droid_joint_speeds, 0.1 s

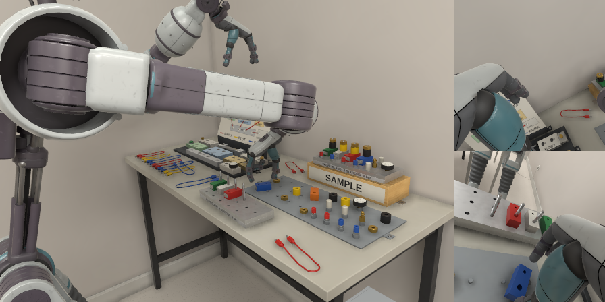R joints 91 18 -93 63 -63 89 71, 693 -1 908, 0 -1 -100, -88 48 0, 42, tips 21 15 153, 21 101 155, 8 54 93. L joints 91 35 -45 102 52 -105 45, 752 159 1326, 0 0 -100, -100 0 0, 119, tips 22 14 152, 30 -130 154, 6 -130 154. Torso joints 534. Camera -126 -869 1372, 58 76 -29, 78 -62 -7

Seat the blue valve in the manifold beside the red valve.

[-0.06, -0.04, -0.02, -0.09, -0.03, -0.03, -0.06, 0.64, 0.000, 0.000, 0.000, 0.000, 0.000, 0.000, 0.000, 0.000, 0.000, 0.00, 0.00, 0.00, 0.00, 0.00, 0.00, 0.00, 0.00, 0.000, 0.000, 0.000, 0.000, 0.000, 0.000, 0.000, 0.000, 0.000, 0.000]
